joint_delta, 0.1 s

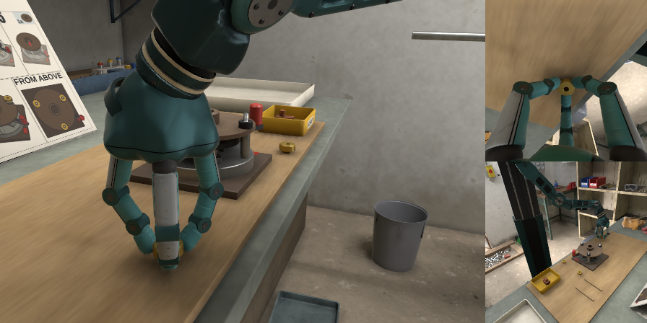R joints -73 30 51 -36 -61 -114, 278 461 36, 0 0 -100, -94 -34 0, 22, tips 0 -20 152, 17 10 152, -16 9 152. Torso joints 842. Base. Camera 21 681 237, 58 -74 -34, -78 -62 2

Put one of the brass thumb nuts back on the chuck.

R500488559515464467485t500510496i487493494m513493493 B500500500
